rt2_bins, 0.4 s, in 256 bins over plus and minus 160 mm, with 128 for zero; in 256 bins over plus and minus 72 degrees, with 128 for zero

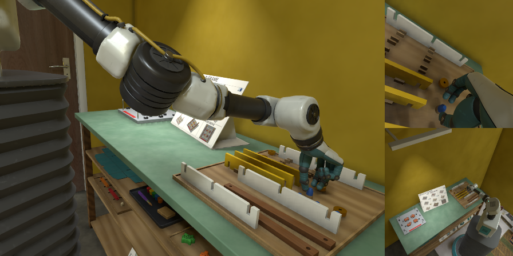R 406 -694 826, 0 0 -100, 80 -60 0, 24, tips 15 27 124, 24 66 125, 7 66 125, -10 40 66, -21 39 60. Base. Camera -260 -705 1126, 84 47 -27, 49 -87 5

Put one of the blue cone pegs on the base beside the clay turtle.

0 127 128 119 128 128 128 191 128 128 128 128 128 128 128 128 128 128 128 128 128 128 128 128 128 128
